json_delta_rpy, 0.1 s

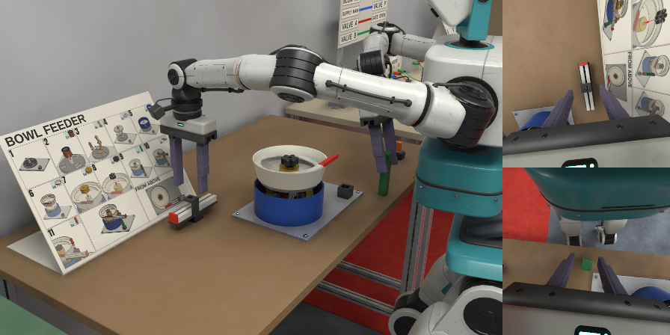R 225 -67 89, -25 6 -97, 21 98 0, 55. L 613 266 97, 0 0 -100, 98 -18 0, 62. Base. Camera -3 1279 640, 38 -84 -39, -91 -42 0

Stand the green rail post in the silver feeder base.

{"right": {"position": {"x": 0.0, "y": 0.0, "z": 1.0}, "rotation": {"roll": 0.1, "pitch": -0.3, "yaw": 0.0}, "grip": 0.11}}
